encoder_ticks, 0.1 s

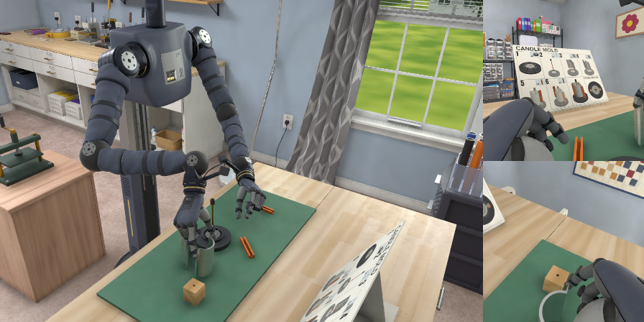R joints 23 47 -24 92 10 -87 113, 569 -479 112, 39 1 -92, 3 -100 0, 53, tips 15 1 125, 15 93 126, 6 44 64, -10 41 58, -21 41 52. L joints 36 -9 -60 50 -27 0 94, 571 -257 73, 13 -78 -62, -85 24 -48, 14, tips 15 -26 124, 15 -67 126, 6 -44 74, -10 -40 66, -21 -39 60. Torso joints 871. Base. Camera 1048 -1184 814, -41 78 -47, 88 48 3
2311,2581,1771,3100,2156,1053,3333,53,15,1,125,15,93,126,6,44,64,-10,41,58,-21,41,52,2457,1941,1363,2613,1738,2052,3117,14,15,-26,124,15,-67,126,6,-44,74,-10,-40,66,-21,-39,60,871,0,0,2048

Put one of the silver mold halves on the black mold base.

2321,2588,1779,3116,2165,1031,3322,38,17,35,122,17,58,123,6,45,62,-10,42,56,-21,40,52,2457,1941,1363,2613,1738,2052,3117,14,15,-26,125,15,-67,126,6,-44,75,-10,-40,66,-21,-39,59,871,0,0,2048
